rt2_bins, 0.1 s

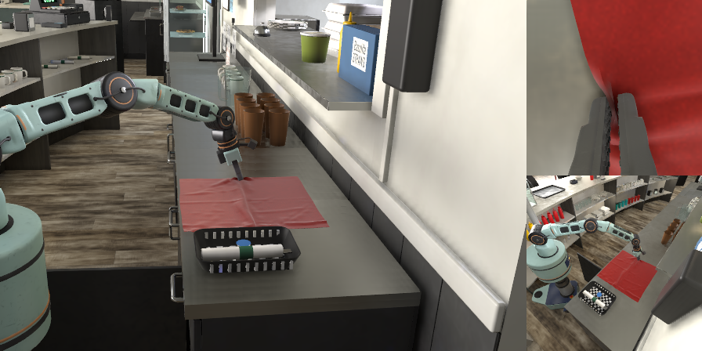R 844 -135 -6, 26 -22 -94, -69 -72 -2, 7. Camera -525 -1164 642, 77 53 -34, 58 -81 4

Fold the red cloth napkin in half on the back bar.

0 128 127 127 128 128 128 234
